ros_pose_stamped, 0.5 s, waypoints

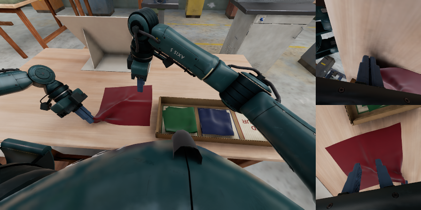R 431 137 124, -1 14 -99, -100 -8 0, 30. L 303 323 25, -20 -56 -80, 96 8 -29, 2. Base. Head 10 52. Camera 103 13 441, 61 11 -79, 17 -98 0
right_pose: {position: {x: 0.4312, y: 0.1367, z: 0.1237}, orientation: {x: -0.734, y: 0.676, z: 0.051, w: 0.049}}
right_gripper: {position: 0.0298}
left_pose: {position: {x: 0.3029, y: 0.3229, z: 0.0250}, orientation: {x: 0.614, y: 0.725, z: -0.292, w: 0.112}}
left_gripper: {position: 0.0018}
base: {forward: 0.0000, left: 0.0000, turn_left: 0.000}
head: {pan: 0.175, tilt: 0.907}

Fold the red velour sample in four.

right_pose: {position: {x: 0.4310, y: 0.1365, z: 0.1235}, orientation: {x: -0.734, y: 0.676, z: 0.051, w: 0.049}}
left_pose: {position: {x: 0.2907, y: 0.3211, z: 0.0242}, orientation: {x: 0.576, y: 0.734, z: -0.359, w: 0.024}}
left_gripper: {position: 0.0034}
base: {forward: 0.0000, left: 0.0002, turn_left: 0.000}
head: {pan: 0.173, tilt: 0.907}
